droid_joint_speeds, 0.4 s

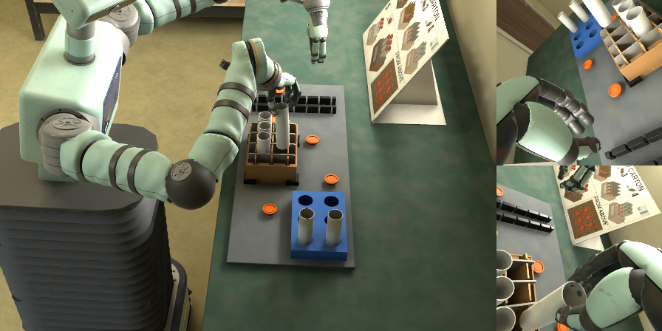R joints 99 54 -53 106 110 -91 58, 520 -36 209, 1 0 -100, 71 70 0, 24, tips 12 22 105, 19 60 106, 3 57 105. L joints 86 62 -45 75 140 -100 -11, 598 219 173, 0 0 -100, -27 96 0, 12, tips 12 -27 104, 20 -52 105, 5 -52 105. Torso joints 173. Base. Camera 545 -1227 1146, -6 73 -68, 100 7 -2

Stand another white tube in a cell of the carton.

[-0.02, -0.01, -0.01, 0.02, -0.04, 0.02, 0.02, 0.88, 0.000, 0.000, 0.000, 0.000, 0.000, 0.000, 0.000, 0.000, 0.000, 0.00, 0.00, 0.00, 0.00, 0.00, 0.00, 0.00, 0.84, 0.000, 0.000, 0.000, 0.000, 0.000, 0.000, 0.000, 0.000, 0.000, 0.000, 0.000, 0.000, 0.000]
